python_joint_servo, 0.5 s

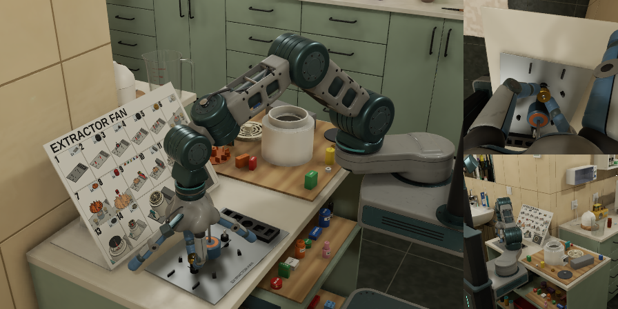R joints -35 -31 42 78 -1 61 106, 384 522 45, -1 -1 -100, 78 -63 0, 18, tips 0 -14 156, 129 0 133, 0 23 157, -125 0 136. Torso joints 518. Base. Camera -175 1287 797, 46 -75 -47, -86 -51 -1
arm.servo_j([-0.609, -0.543, 0.740, 1.355, -0.009, 1.058, 1.842])
arm.gripper.move(0.018)
arm.move_thumb(0.000, -0.014, 0.156)
arm.move_index(0.129, 0.000, 0.133)
arm.move_middle(0.000, 0.023, 0.157)
arm.move_ring(-0.125, 0.000, 0.136)
torso.move(0.518)
base.move(0.000, 0.000, 0.000)

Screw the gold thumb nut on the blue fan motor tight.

arm.servo_j([-0.637, -0.507, 0.730, 1.368, -0.005, 1.053, 2.102])
arm.gripper.move(0.003)
arm.move_thumb(0.000, 0.002, 0.147)
arm.move_middle(0.000, 0.007, 0.149)
